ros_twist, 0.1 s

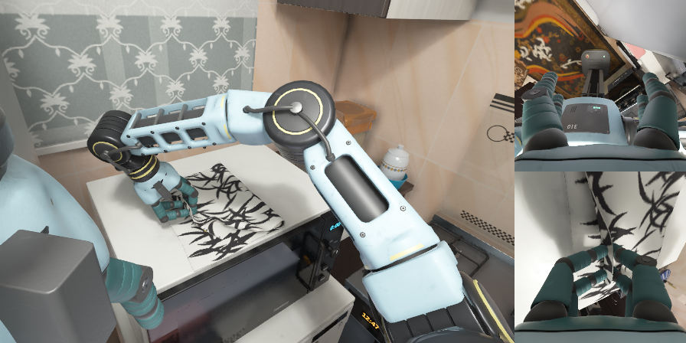R 465 -510 34, -33 -33 -88, -62 -62 47, 0, tips 19 3 125, 19 17 133, -19 15 133, -19 3 122. L 343 -64 282, 0 0 -100, 0 -100 0, 112, tips 19 66 131, 19 -66 131, -19 -66 131, -19 66 131. Camera 254 -27 458, 10 -85 -53, -98 -16 7

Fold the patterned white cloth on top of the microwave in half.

right_twist: {linear: {x: -0.001, y: 0.015, z: -0.002}, angular: {x: 0.48, y: -0.47, z: 0.00}}
right_gripper: {position: 0.000}
right_thumb: {thumb_x: 0.000, thumb_y: 0.000, thumb_z: 0.000}
right_index: {index_x: 0.000, index_y: 0.000, index_z: 0.000}
right_middle: {middle_x: 0.000, middle_y: 0.000, middle_z: 0.000}
right_ring: {ring_x: 0.000, ring_y: 0.000, ring_z: 0.000}
left_twist: {linear: {x: 0.000, y: 0.000, z: 0.000}, angular: {x: 0.00, y: 0.00, z: 0.00}}
left_gripper: {position: 0.112}
left_thumb: {thumb_x: 0.000, thumb_y: 0.000, thumb_z: 0.000}
left_index: {index_x: 0.000, index_y: 0.000, index_z: 0.000}
left_middle: {middle_x: 0.000, middle_y: 0.000, middle_z: 0.000}
left_ring: {ring_x: 0.000, ring_y: 0.000, ring_z: 0.000}
